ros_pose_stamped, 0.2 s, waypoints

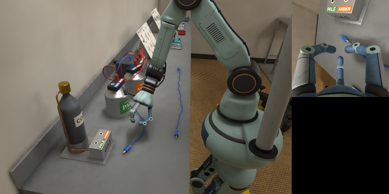R 413 96 937, 25 62 -74, -24 -70 -67, 26, tips 0 -21 133, 18 10 133, -18 10 132. Base. Camera 228 778 1516, 16 -83 -53, -98 -20 1
pose: {position: {x: 0.4127, y: 0.0962, z: 0.9365}, orientation: {x: -0.920, y: 0.158, z: -0.074, w: 0.352}}
gripper: {position: 0.0257}
thumb: {thumb_x: 0.0000, thumb_y: -0.0208, thumb_z: 0.1326}
index: {index_x: 0.0183, index_y: 0.0100, index_z: 0.1329}
middle: {middle_x: -0.0182, middle_y: 0.0100, middle_z: 0.1324}
base: {forward: 0.0000, left: 0.0000, turn_left: 0.000}

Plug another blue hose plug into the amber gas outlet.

pose: {position: {x: 0.4258, y: 0.1119, z: 0.8840}, orientation: {x: -0.924, y: 0.155, z: -0.064, w: 0.343}}
gripper: {position: 0.0261}
thumb: {thumb_x: 0.0000, thumb_y: -0.0204, thumb_z: 0.1323}
index: {index_x: 0.0173, index_y: 0.0102, index_z: 0.1323}
middle: {middle_x: -0.0184, middle_y: 0.0105, middle_z: 0.1325}
base: {forward: 0.0001, left: 0.0000, turn_left: 0.000}
